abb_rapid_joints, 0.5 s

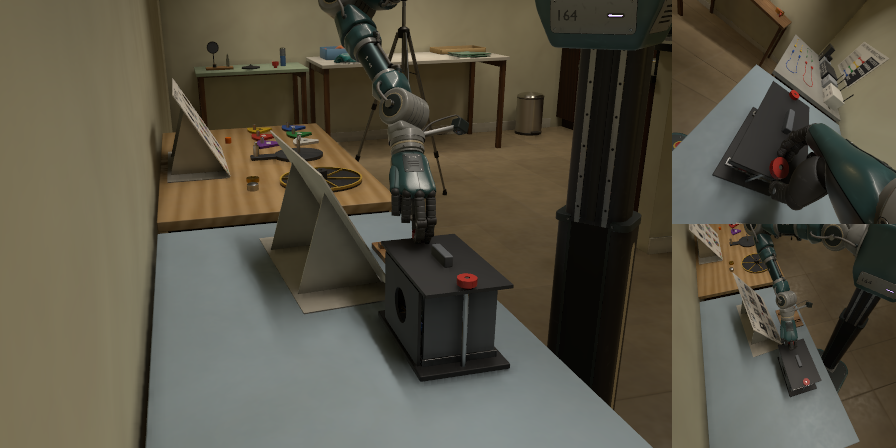R joints 2 81 -62 131 5 -25 43, 262 -194 165, 1 -1 -100, 71 70 0, 36, tips 15 21 125, 23 72 125, 7 72 125, -10 40 66, -22 39 60. Torso joints 902. Base. Camera 1208 411 575, -72 -61 -33, -64 77 -2
MoveAbsJ [1.7,80.9,-62.4,130.6,4.7,-24.7,43.4], vmax, fine, tool0;
g_MoveTo 35.9;
Set_thumb [14.5,21.3,124.5];
Set_index [23.3,71.9,125.4];
Set_middle [6.6,72.5,125.3];
Set_ring [-10.0,40.1,65.7];
Set_little [-21.6,39.2,59.5];
Set_torso [901.9];
Set_base [0.0,0.0,0.0];

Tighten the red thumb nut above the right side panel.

MoveAbsJ [32.5,81.5,-87.8,125.0,64.0,-18.3,-27.3], vmax, fine, tool0;
g_MoveTo 35.8;
Set_thumb [14.6,21.4,124.5];
Set_index [23.3,72.0,125.4];
Set_middle [6.6,71.8,125.3];
Set_ring [-10.1,40.1,65.8];
Set_little [-21.4,39.4,59.6];
Set_base [0.0,0.1,0.0];
